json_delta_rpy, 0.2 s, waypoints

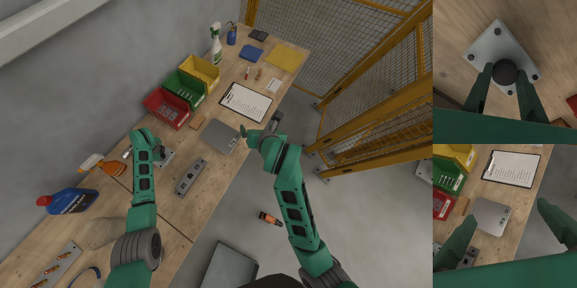R 457 -242 1223, 67 -22 -71, -31 -95 -1, 104. L 562 208 944, 0 1 -100, 96 -27 -1, 37. Base. Camera 253 -16 1725, 35 -11 -93, -29 -96 0

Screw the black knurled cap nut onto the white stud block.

{"right": {"position": {"x": 0.5, "y": -0.1, "z": 0.3}}, "left": {"position": {"x": 1.9, "y": 0.5, "z": 0.1}, "rotation": {"roll": 0.0, "pitch": 0.0, "yaw": -29.0}, "grip": 0.00}}
